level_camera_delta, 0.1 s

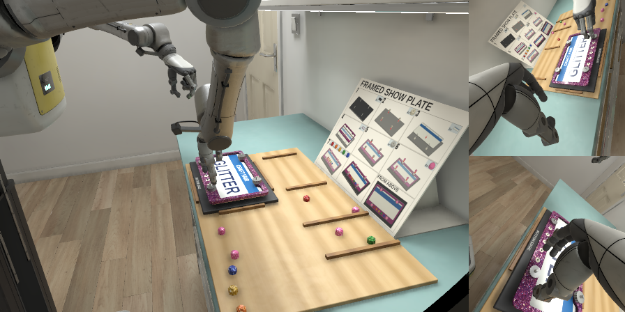R -93 410 867, 2 100 -3, -18 3 98, 64, tips 12 11 134, 26 92 136, 7 89 135, -11 44 71. L -195 289 1235, 0 100 0, -84 0 54, 18, tips 16 -27 122, 17 -75 124, 7 -47 80, -11 -43 72. Base. Camera 500, -3 39 92, 100 7 0

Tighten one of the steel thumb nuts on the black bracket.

R499502501499447501483t501509500i500491500m500489500r500500500 L500500500500500500499t500500500i499500500m500500501r500500500 B500500500
